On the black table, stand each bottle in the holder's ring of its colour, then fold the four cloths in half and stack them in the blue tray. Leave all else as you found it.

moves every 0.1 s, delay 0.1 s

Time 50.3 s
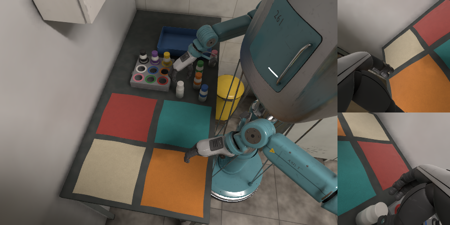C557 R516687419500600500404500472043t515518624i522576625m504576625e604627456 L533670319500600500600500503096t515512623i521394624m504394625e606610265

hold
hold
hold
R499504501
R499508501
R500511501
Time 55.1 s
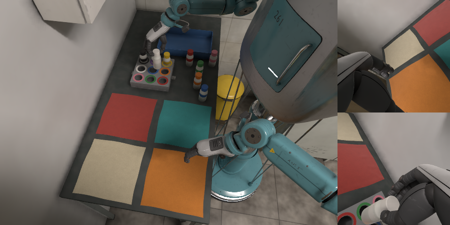C557 R486665441501600500404500471025t515528624i522567625m504567625e577624470 L533670319500600500600500503096t515512623i521394624m504394625e606610265

R463500527i499491498
R465502526
R471512522
R479522516
R489527508
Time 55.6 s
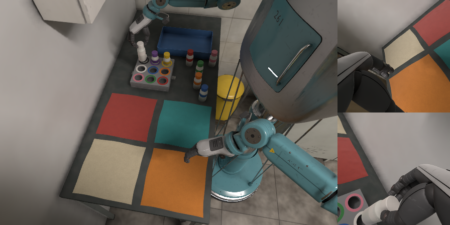C557 R468667455501600500404501471024t515528624i521567625m504567625e561618472 L533670319500600500600500503096t515512623i521394624m504394625e606610265

R496528502501500501500
R500525500
R500520500
R500515500t501512497i500493498
R500510500t501509498i500495499m500495499
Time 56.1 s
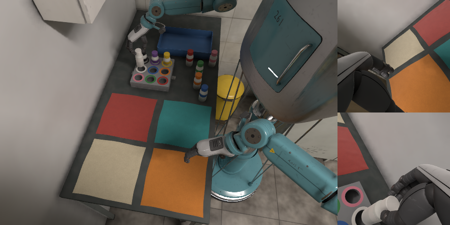C557 R465680457500600500404500471024t515528624i521567625m504567625e558619468 L533670319500600500600500503096t515512623i521394624m504394625e606610265

R501505500
hold
hold
hold
R500501500
R500502499
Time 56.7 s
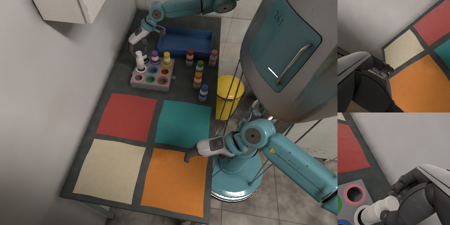C557 R465683457500600500404500471025t515527624i522567625m504567625e558619467 L533670319500600500600500503096t515512623i521394624m504394625e606610265

R500503499
R499504499
R499505500
R500505500
R501505500
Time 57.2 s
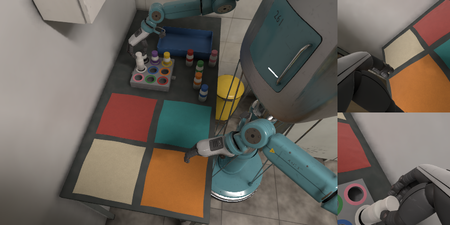C557 R465685457500600500404500471025t515527624i522567625m504567625e557619466 L533670319500600500600500503096t515512623i521394624m504394625e606610265

R500505499
R500505500
R500506500
R501506500
R500505500499500501500
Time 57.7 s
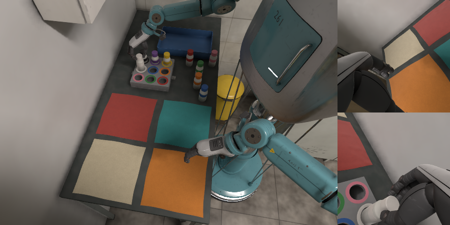C557 R465688457500600500404500471025t515527624i522567625m504567625e556620465 L533670319500600500600500503096t515512623i521394624m504394625e606610265

R500505501
R501505501
R501506500
R501506500
R500505500
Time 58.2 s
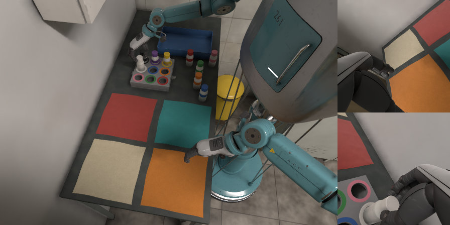C557 R465691457499600499404499471025t515527624i522567625m504567625e556620464 L533670319500600500600500503096t515512623i521394624m504394625e606610265

R500505500
R500505500500500501500
R500505500
R500506500
R500506500
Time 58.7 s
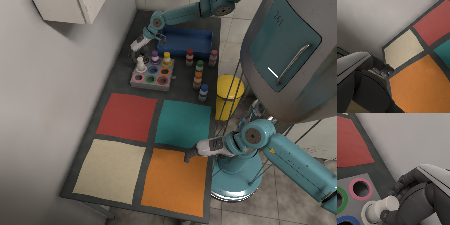C557 R466693457498600499404498471025t515527624i522567625m504567625e555620463 L533670319500600500600500503096t515512623i521394624m504394625e606610265

R500504500
R500500500t501511498i499493498
Rt501512497m500495498
hold
hold
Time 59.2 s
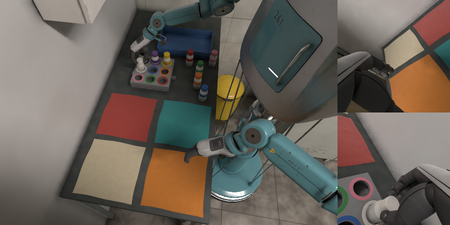C557 R465694457498600499404498471024t515527624i521567625m504567625e555620463 L533670319500600500600500503096t515512623i521394624m504394625e606610265

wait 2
Rt501510497
Rt500505499i500497499m500498499
R501500500t500499500i500501500m500501500
hold
Rt500498500i500502500m500502500
Rt500498500i500502500m500502500
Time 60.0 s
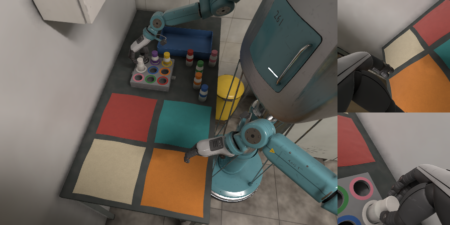C557 R465694457498600499404498471027t515526624i522568625m503568625e555620463 L533670319500600500600500503096t515512623i521394624m504394625e606610265

Rt500496500i500504500m500504500
Rt500492500i500508500m500508500
Ri500506500
hold
Rm501501500
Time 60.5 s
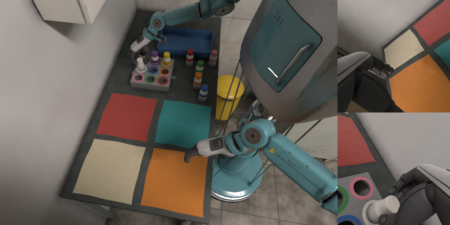C557 R466694457498600499404498471042t515519624i522575625m503576625e555620463 L533670319500600500600500503096t515512623i521394624m504394625e606610265

hold
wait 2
R500496500
R500492500
R500486500i499501500
R501481500
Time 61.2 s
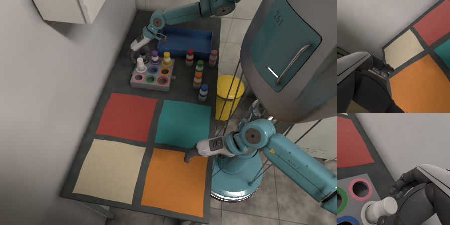C557 R465692457498600499404498471044t515517624i522576625m504577625e556620464 L533670319500600500600500503096t515512623i521394624m504394625e606610265

R506477497
R513477493
R524485487
R534493482500500499500
R540498478
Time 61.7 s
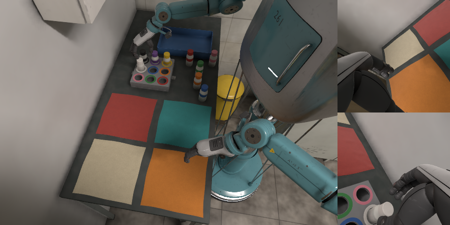C557 R473682453498600500404498471045t515517624i521577625m504577625e565621468 L533670319500600500600500503096t515512623i521394624m504394625e606610265

R542500477
R542500477
R542500477
R542499477
R543500477
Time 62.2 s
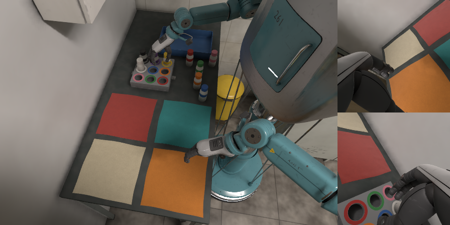C557 R495682441498600500404498472045t515517624i521577625m504577625e585625467 L533670319500600500600500503096t515512623i521394624m504394625e606610265

R543500477500500499500
R543500477
R542500477e539497483
R542500477e538494484
R542499476500500499500e534490493
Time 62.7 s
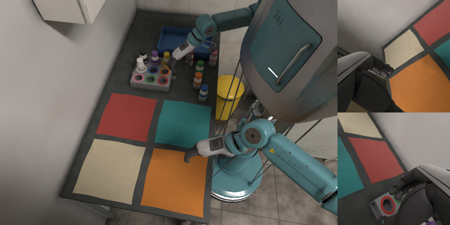C557 R517681429499600500404499472045t515517624i521577625m504577625e606625461 L533670319500600500600500503096t515512623i521394624m504394625e606610265

R542499477e531487501
R541500478e529486501
R539501479e526486500
R534504481e519488503
R527508485e511491505
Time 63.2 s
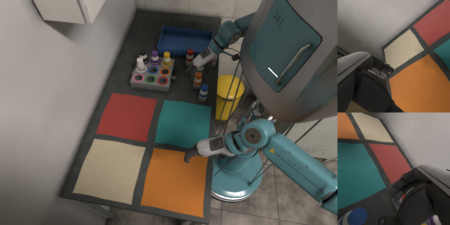C557 R539681418500600500404500472045t515517624i521577625m504577625e623619459 L533670319500600500600500503096t515512623i521394624m504394625e606610265

R517514491e505496502
R508518496e500500498
R503517499e498502497
R500511500e498502497
R500506500e499502499
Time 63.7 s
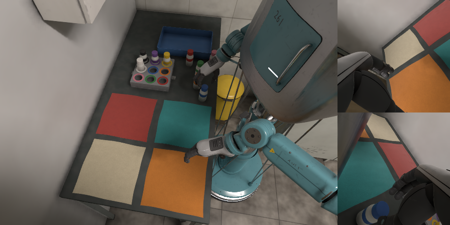C557 R545688414500600500404500472045t515517624i521577625m504577625e626617459 L533670319500600500600500503096t515512623i521394624m504394625e606610265

R500502500e499501500
Re499500500
hold
hold
R500504500
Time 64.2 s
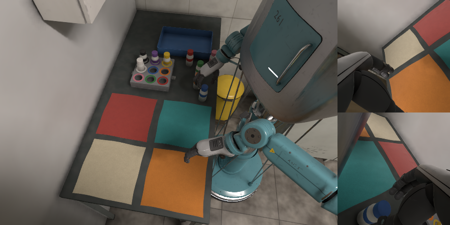C557 R545689414500600500404500472045t515517624i521577625m504577625e626617459 L533670319500600500600500503096t515512623i521394624m504394625e606610265

R500507500
R500511500
R500513500500499500500e493503502
R500512500e492503505
R500509500e493503505
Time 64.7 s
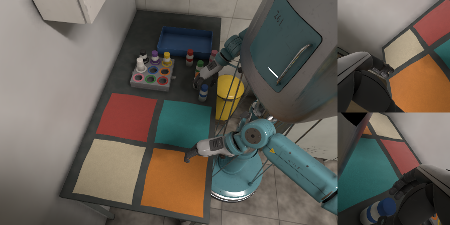C557 R545694414500600500404500471045t515517624i521577625m504577625e624618458 L533670318500600500600500503096t515512623i521394624m504394625e606610265

R500505500
hold
hold
Rt500503500i500498500m500497500
Rt500508500i500492500m500492500
Rt500512500i500489500m500488500
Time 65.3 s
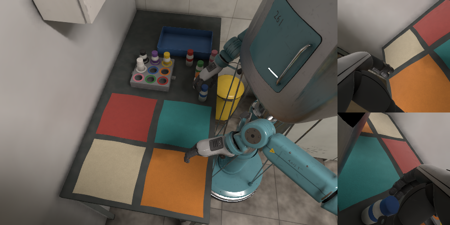C557 R545696414500600500404500471042t515518624i521576625m504575625e623619460 L533670319500600500600500503096t515512623i521394624m504394625e606610265

Rt500511500i500489500m500488500
Rt500508500i500496500m500495500
Rt500501499i500499499m500499499
Rt501508498i500496499m500498498
Rt501513496i500492498m500495498
Rt501515496i500491498m500495498
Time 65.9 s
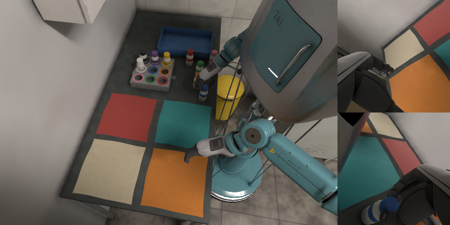C557 R545696414500600500404500471027t515526624i521567625m504567625e623619460 L533670319500600500600500503096t515512623i521394624m504394625e606610265

Rt501515496i500490497m500493498
Rt501510498i500493499m500495499
hold
hold
Ri499494498
R500499500
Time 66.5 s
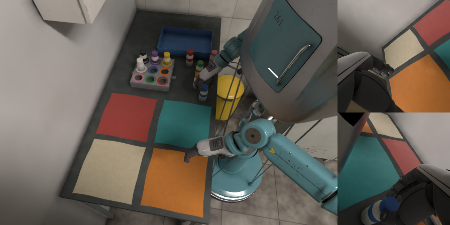C557 R545696414500600500404500471025t515526624i522566626m504566626e623619460 L533670319500600500600500503096t515512623i521394624m504394625e606610265

R500495500
R500490500
R500485500
R500480500
R500475500
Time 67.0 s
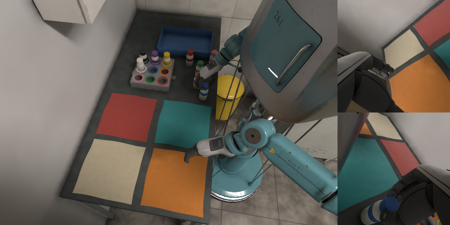C557 R545692414500600500404500471025t515526624i521566625m504566626e623618461 L533670319500600500600500503096t515512623i521394624m504394625e606610265

R500470500
R500466500
R499461501
R496458501500499499500
R487464507500497499500t501512497
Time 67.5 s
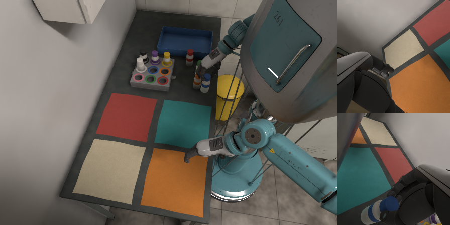C557 R545676414500600500404500471025t515526624i521566625m504566626e626615464 L533670319500600500600500503096t515512623i521394624m504394625e606610265

R474478516500496500500t501513497i500492498m501495498
R464491523500496500500t501511497i500494498
R460498525500495500500
R459500526500495500500
R459500526500496500500i499494499
